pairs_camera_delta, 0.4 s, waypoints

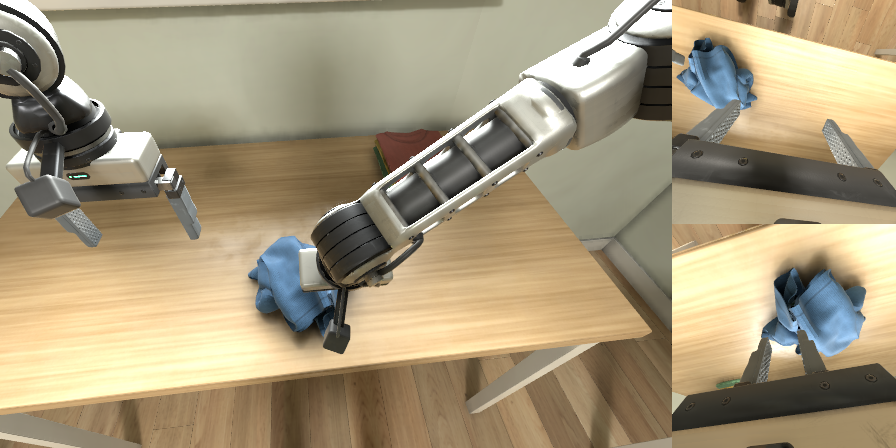R 7 89 485, -4 34 94, -99 8 -7, 36. L -236 9 376, 0 66 75, -100 7 -7, 110. Base. Head -6 49. Camera 1331, 0 -66 -75

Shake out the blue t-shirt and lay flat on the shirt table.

R: position x=-10 y=+23 z=+8 rotation rx=+8.4 ry=-0.8 rz=+0.6 grip=-8 | L: position x=+0 y=+0 z=+0 | base forward=+0 left=+0 turn_left=+0.0
